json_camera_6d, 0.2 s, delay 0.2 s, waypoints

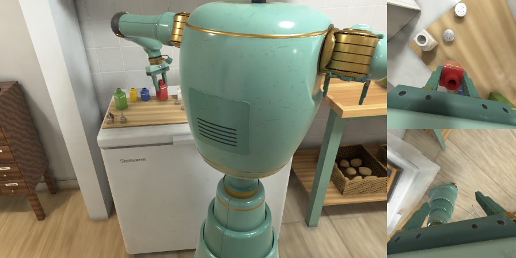R 536 -115 1049, 4 85 52, 81 28 -51, 110. L -162 -212 1477, 16 90 41, -71 39 -58, 44. Base. Camera 673, -4 -85 -52
{"right": {"position": [0.536, -0.115, 1.049], "rotation": [0.580, -0.446, 0.681, 0.813, 0.277, -0.511], "gripper": 0.110}, "left": {"position": [-0.162, -0.212, 1.477], "rotation": [0.683, 0.199, -0.703, -0.713, 0.390, -0.583], "gripper": 0.044}, "base": [0.000, 0.000, 0.000]}

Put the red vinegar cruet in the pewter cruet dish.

{"right": {"position": [0.536, -0.115, 1.048], "rotation": [0.580, -0.447, 0.681, 0.813, 0.278, -0.511], "gripper": 0.110}, "left": {"position": [-0.164, -0.256, 1.452], "rotation": [0.678, 0.197, -0.708, -0.717, 0.389, -0.578], "gripper": 0.034}, "base": [0.000, 0.000, 0.000]}
